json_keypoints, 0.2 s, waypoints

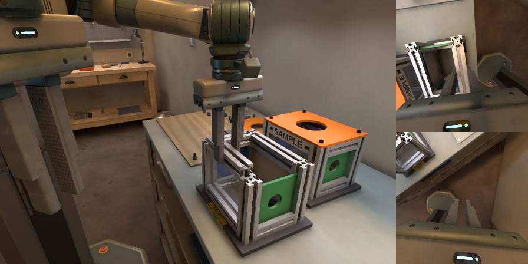R 466 -281 273, 0 0 -100, 0 -100 0, 20. L 588 11 174, 0 0 -100, -75 -67 0, 29. Base. Camera 671 -416 422, -30 86 -41, 95 32 -3
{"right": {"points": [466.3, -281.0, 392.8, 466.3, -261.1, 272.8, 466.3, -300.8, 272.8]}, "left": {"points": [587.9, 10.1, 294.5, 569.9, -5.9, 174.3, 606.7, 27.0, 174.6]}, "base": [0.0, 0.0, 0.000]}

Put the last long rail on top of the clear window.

{"right": {"points": [466.5, -281.1, 392.7, 466.4, -261.2, 272.7, 466.4, -300.9, 272.7]}, "left": {"points": [588.8, 9.5, 287.5, 574.3, -3.0, 167.5, 602.8, 22.3, 167.5]}, "base": [0.1, 0.1, 0.000]}
